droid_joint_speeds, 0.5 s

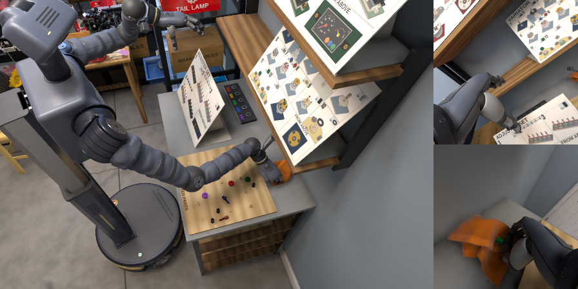R joints 34 23 -27 54 -9 -73 118, 634 -435 1, 36 -3 -93, -9 -100 0, 0, tips 18 37 105, 19 54 107, 6 44 65, -10 42 58, -22 41 53. L joints 73 25 -41 125 42 -100 47, 510 47 492, 38 -16 -91, -85 34 -41, 96, tips 15 12 123, 21 -106 124, 4 -106 125, -13 -107 122, -28 -104 102. Torso joints 789. Base. Camera 74 -769 1082, 33 48 -81, 82 -57 -1

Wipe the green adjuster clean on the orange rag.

[0.03, -0.02, -0.07, -0.01, 0.01, -0.04, 0.05, 0.99, 0.000, 0.000, 0.000, 0.000, 0.000, 0.000, 0.000, 0.000, 0.000, 0.000, 0.000, 0.000, 0.000, 0.000, 0.000, -0.01, 0.01, 0.00, 0.01, 0.00, 0.01, 0.00, 0.00, 0.000, 0.000, 0.000, 0.000, 0.000, 0.000, 0.000, 0.000, 0.000, 0.000, 0.000, 0.000, 0.000, 0.000, 0.000, 0.001, 0.000, 0.000, 0.000]
